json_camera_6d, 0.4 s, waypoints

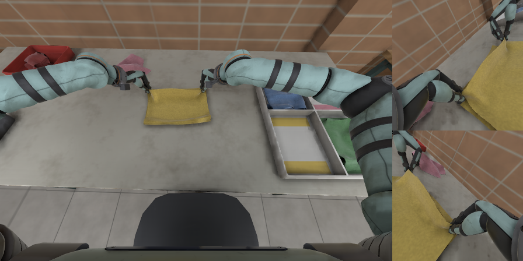R 28 -173 546, -25 45 85, -34 -87 36, 0, tips 13 33 106, 18 39 105, 6 41 107. L -198 -167 546, 25 45 86, -34 87 -36, 0, tips 11 -37 105, 19 -45 106, 3 -35 103. Base. Head 0 49. Camera 449, 0 -46 -89
{"right": {"position": [0.028, -0.173, 0.546], "rotation": [-0.905, 0.199, -0.375, -0.340, -0.870, 0.358], "gripper": 0.000, "thumb": [0.013, 0.033, 0.106], "index": [0.018, 0.039, 0.105], "middle": [0.006, 0.041, 0.107]}, "left": {"position": [-0.198, -0.167, 0.546], "rotation": [0.905, 0.201, -0.375, -0.341, 0.870, -0.356], "gripper": 0.000, "thumb": [0.011, -0.037, 0.105], "index": [0.019, -0.045, 0.106], "middle": [0.003, -0.035, 0.103]}, "base": [0.000, 0.000, 0.000], "head": [0.000, 0.849]}

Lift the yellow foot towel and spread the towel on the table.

{"right": {"position": [0.027, -0.179, 0.557], "rotation": [-0.905, 0.200, -0.375, -0.339, -0.871, 0.355], "gripper": 0.000, "thumb": [0.015, 0.057, 0.096], "index": [0.016, 0.026, 0.099], "middle": [0.004, 0.031, 0.102]}, "left": {"position": [-0.199, -0.173, 0.557], "rotation": [0.906, 0.201, -0.373, -0.339, 0.872, -0.354], "gripper": 0.000, "thumb": [0.015, -0.059, 0.095], "index": [0.015, -0.025, 0.098], "middle": [0.004, -0.032, 0.102]}, "base": [0.000, 0.000, 0.000], "head": [0.000, 0.849]}
